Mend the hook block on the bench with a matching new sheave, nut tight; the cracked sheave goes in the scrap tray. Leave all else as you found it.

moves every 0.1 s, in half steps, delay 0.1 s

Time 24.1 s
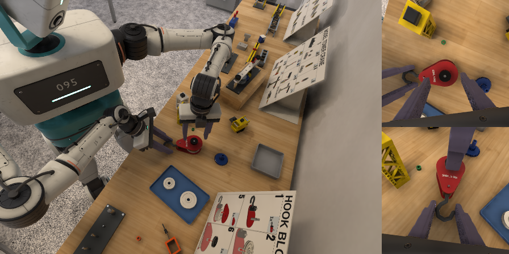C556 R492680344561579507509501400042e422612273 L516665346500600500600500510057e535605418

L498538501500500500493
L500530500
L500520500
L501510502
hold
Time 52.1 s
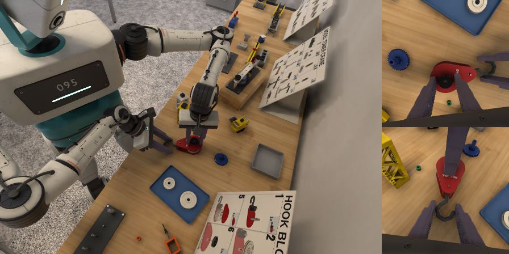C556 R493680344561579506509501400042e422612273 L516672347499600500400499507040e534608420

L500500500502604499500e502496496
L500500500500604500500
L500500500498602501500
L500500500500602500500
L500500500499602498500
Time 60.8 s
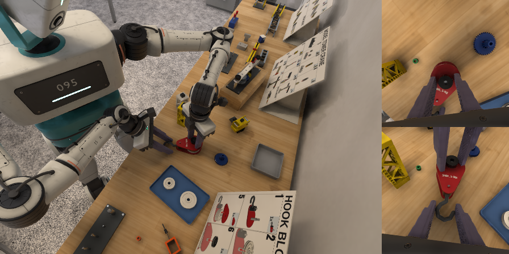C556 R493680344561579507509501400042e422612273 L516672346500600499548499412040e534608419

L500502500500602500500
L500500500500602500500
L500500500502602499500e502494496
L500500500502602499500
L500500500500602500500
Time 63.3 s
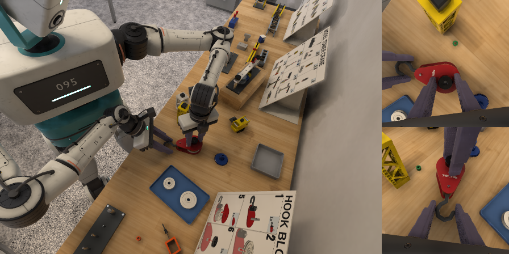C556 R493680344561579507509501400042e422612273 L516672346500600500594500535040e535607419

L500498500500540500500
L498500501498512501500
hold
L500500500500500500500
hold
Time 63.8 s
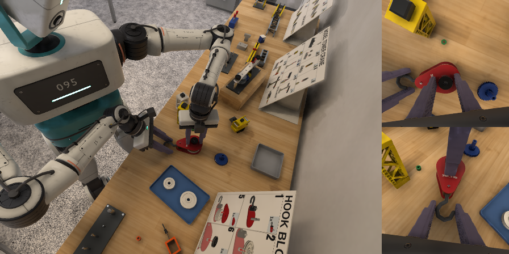C556 R493680344561579507509501400042e422612273 L516672346500600499600500510040e534606420

L500500500500500500494
L500500500
hold
L500500500500500500494
hold
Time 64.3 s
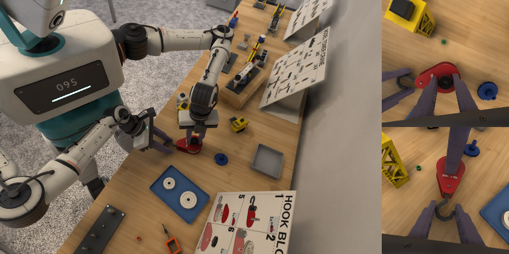C556 R493680344561579507509501400042e422612273 L516672346500600499600500510030e534606419

L500500500500500500494
hold
L500500500500500500494
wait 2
L500500500500472500500
L500500500500444500500
L500500500500424500500
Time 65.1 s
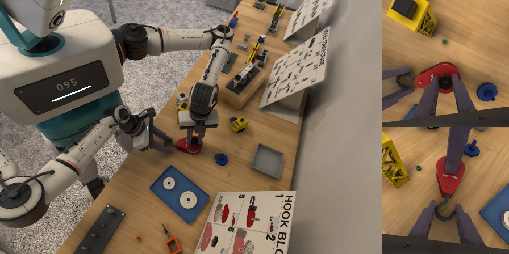C556 R493680344561579507509501400042e422612273 L516672346500600500598500518029e534606419

L500500500500410500500
L500500500500404500500
L501500502500404500500
L501500502500404500500
L503500501500404500500e500498500
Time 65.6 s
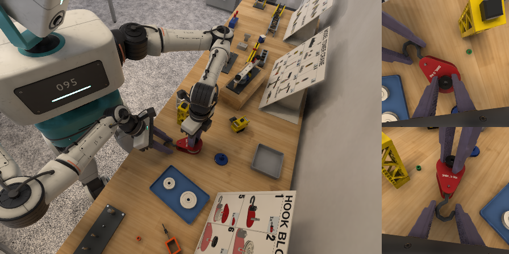C556 R493680344561579507509501400042e422612273 L516672346500600500553500585029e534607419

L502500499500404500500
L503500501500404500500
L503500501500404500500
L501500502500404500500
L501500502500404500500e500494500
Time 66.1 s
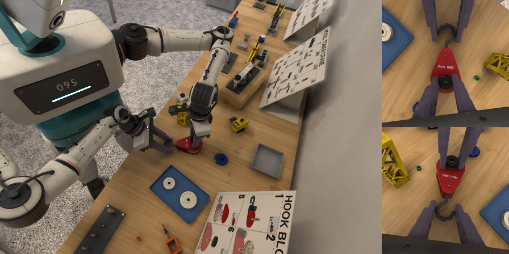C556 R493680344561579507510501400042e422612273 L516672347500600500466500594029e534607419

L501500502500404500500
L501500502500404500500
L501500502500404500500
L501500502500404500500
L501500502500404500500
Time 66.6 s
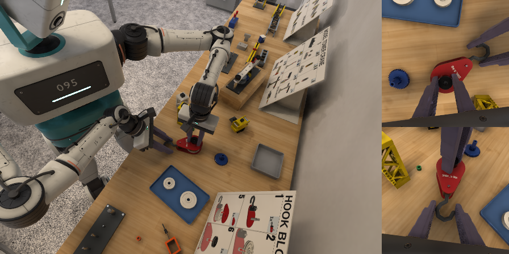C556 R493680344561579507510501400042e422612273 L516672347500600500405500530029e534607419

L498500501501404502500
L498500501501404502500
L498500501500404500500e500496500
L498500501500404500500
L498500501501404502500
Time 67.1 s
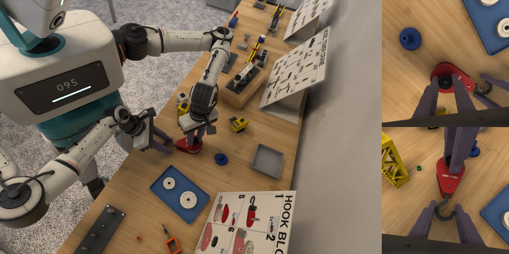C556 R493680344561579507510501400042e422612273 L516672347500600500418500443029e534607419

L498500501501404502500
L500500500500404500500
L500500500500406500500
L500498500500406500500e501494502
L500498500500404500500
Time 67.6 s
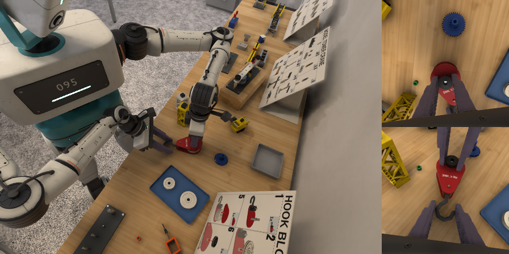C556 R492680345561579507510501400042e422612273 L516672346500600500495500400029e534608419

L500496500500404500500
L500496500500406500500
L499498498500418500500
L499498498500434500500
L502498499500462500500
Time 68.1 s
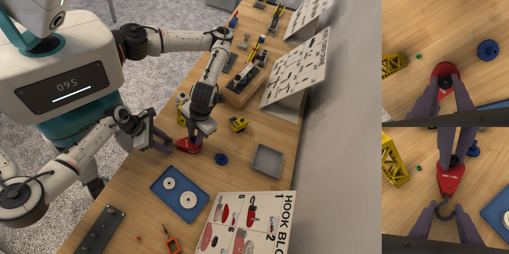C556 R492680344561579507510501400042e422612273 L516671346500600500573500431029e535608419

hold
L500500500499498498500
hold
hold
L500496500
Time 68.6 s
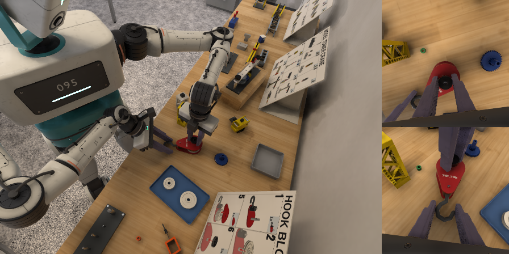C556 R492680344561579507510501400042e422612273 L516671346501600500584499445029e534608419

L500488500
L500482500
L503478501
L514478503
L523482506
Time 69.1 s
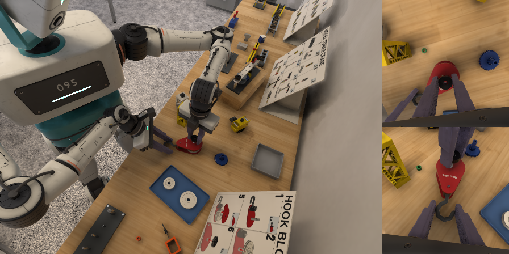C556 R492680344561579507510501400042e422612273 L516667346501600499583499445029e535607419

L533492509
L540500509
L541502511
L540502512
L538506510
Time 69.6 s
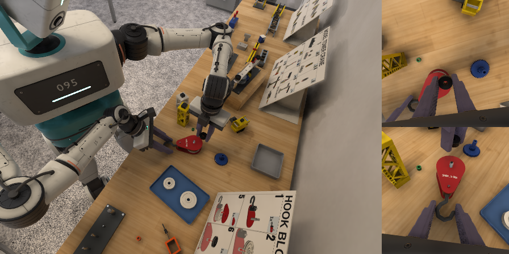C556 R492680344561579507510501400042e422612273 L525665348500600500583500445029e533606423

L538510510
L536518510
L529528507
L517536503
L506540501
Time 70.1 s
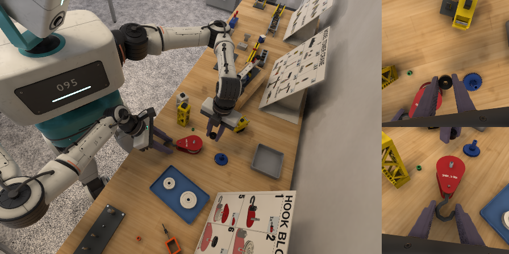C556 R492680344561579507510501400042e422612273 L535670351500600500583500445029e532606426

L500540500
L500536500
L500530500
L501524502e500496500
L500518500
